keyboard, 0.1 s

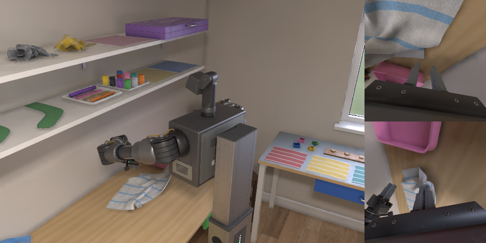R -28 1021 1821, -53 85 5, 84 53 -8, 2. L -283 1065 1816, 16 85 50, -96 0 30, 28. Base. Camera 1152, 1 38 92, 100 -2 0

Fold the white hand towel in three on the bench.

R> x2 L> d4 f6 w6 q2
